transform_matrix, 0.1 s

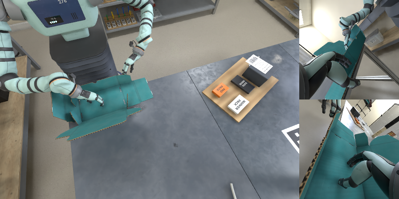R 428 15 775, 1 1 -100, 47 88 1, 47, tips 13 9 104, 17 69 105, 4 69 105. L 307 221 790, 28 -32 -91, -59 68 -43, 47, tips 13 -9 104, 18 -69 105, 4 -69 105. Base. Camera 868 176 1483, -46 14 -88, 31 95 -2
right matrix: -0.882 0.471 0.009 0.428 0.471 0.882 0.006 0.015 -0.005 0.009 -1.000 0.775; gripper: 0.047; thumb: 0.013 0.009 0.104; index: 0.017 0.069 0.105; middle: 0.004 0.069 0.105
left matrix: -0.755 -0.595 0.276 0.307 -0.656 0.682 -0.323 0.221 0.004 -0.425 -0.905 0.790; gripper: 0.047; thumb: 0.013 -0.009 0.104; index: 0.018 -0.069 0.105; middle: 0.004 -0.069 0.105
base: 0.000 0.000 0.000

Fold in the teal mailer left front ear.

right matrix: -0.882 0.471 0.001 0.428 0.471 0.882 -0.002 0.014 -0.002 -0.001 -1.000 0.765; gripper: 0.049; thumb: 0.013 0.010 0.105; index: 0.018 0.069 0.105; middle: 0.003 0.073 0.107
left matrix: -0.778 -0.574 0.257 0.319 -0.629 0.705 -0.329 0.222 0.008 -0.418 -0.908 0.790; thumb: 0.013 -0.010 0.104; middle: 0.003 -0.069 0.105
